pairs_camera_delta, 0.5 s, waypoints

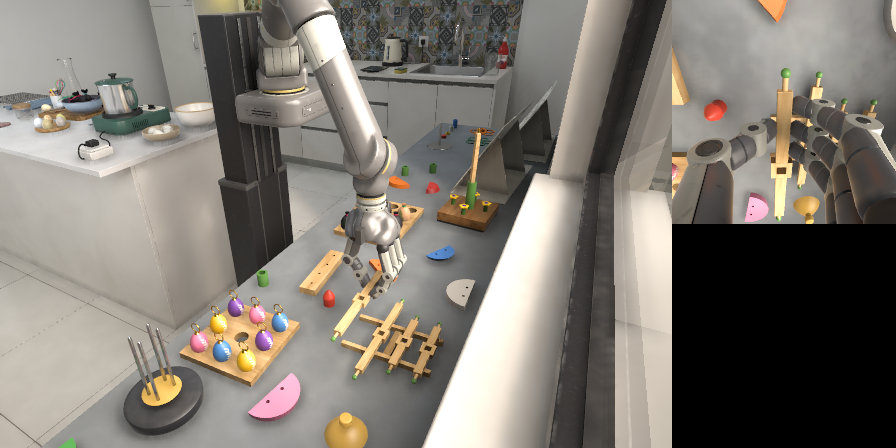R 82 123 932, 6 90 43, 88 15 -45, 11, tips 0 -19 176, 30 15 178, 0 15 178, -30 16 178. Base. Camera 1451, -3 -88 -48

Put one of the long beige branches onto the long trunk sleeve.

position x=+36 y=-97 z=+13 rotation rx=+0.2 ry=+0.0 rz=+0.1 grip=-11 thumb thumb_x=+0 thumb_y=+13 thumb_z=-5 index index_x=+0 index_y=-6 index_z=-2 middle middle_x=+0 middle_y=-7 middle_z=-2 ring ring_x=+0 ring_y=-7 ring_z=-2 | base forward=+0 left=+0 turn_left=+0.0
